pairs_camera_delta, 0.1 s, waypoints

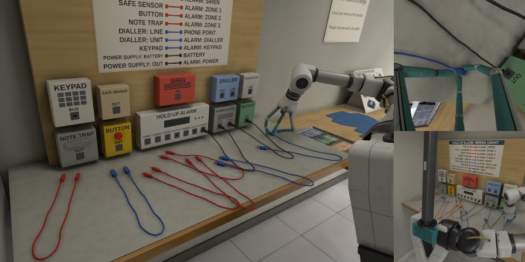R 359 8 1270, -22 75 63, -47 -64 60, 26, tips 0 -19 167, 17 11 199, -17 10 200. Base. Camera 495, 5 -92 -39

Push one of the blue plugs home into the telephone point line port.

position x=-1 y=+2 z=+1 rotation rx=+0.0 ry=-0.1 rz=+0.1 grip=+1 thumb thumb_x=+0 thumb_y=+0 thumb_z=+0 index index_x=+0 index_y=+0 index_z=-1 middle middle_x=+0 middle_y=+0 middle_z=+0 | base forward=+0 left=+0 turn_left=+0.0
